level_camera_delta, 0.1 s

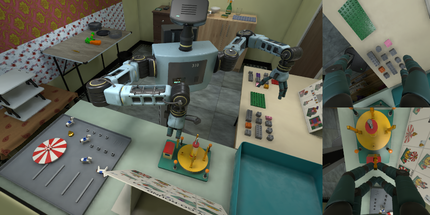R 64 594 459, -2 100 0, -29 -1 -96, 2, tips 19 -10 130, 19 8 131, -19 7 130, -19 -4 131. L 641 598 783, -1 100 0, 54 0 -84, 112, tips 19 66 131, 19 -66 131, -19 -66 131, -19 66 131. Base. Camera 1575, 0 69 73, 100 -1 0

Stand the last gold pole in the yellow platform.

R529523497499499499498t500508497i500487493m500487493r500514493 L500500500t500500500r500500500 B500500500
